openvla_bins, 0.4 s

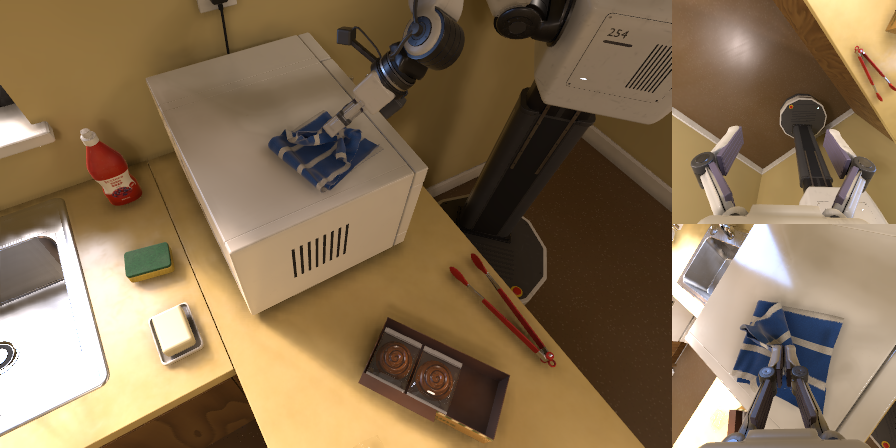R -3 -174 726, -65 41 64, 37 -57 74, 3. L 750 29 546, -4 55 84, -96 -24 12, 96. Camera 844, 4 -55 -84

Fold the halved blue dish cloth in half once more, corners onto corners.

128 128 128 128 128 128 14 128 128 128 128 128 128 255
